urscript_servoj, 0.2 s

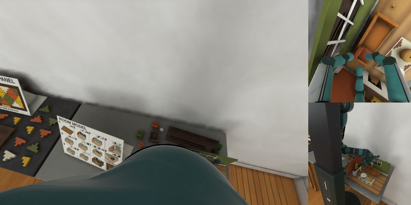R joints 72 -19 112 53 -78 102, 266 -174 114, 26 -1 -97, -97 -3 -26, 37, tips 0 -27 152, 23 13 153, -23 13 152. Torso joints 840. Base. Camera 99 16 922, 54 13 -83, 24 -97 0
servoj([1.2515, -0.3381, 1.9604, 0.9277, -1.3536, 1.7762])
rq_move(191)
set_thumb([0.000, -0.027, 0.152])
set_index([0.023, 0.013, 0.153])
set_middle([-0.023, 0.013, 0.152])
set_torso([0.840])
set_base([0.000, 0.000, 0.0000])

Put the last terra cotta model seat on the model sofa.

servoj([1.2723, -0.4132, 2.1473, 0.9395, -1.4296, 1.7718])
set_base([0.000, 0.000, 0.0001])
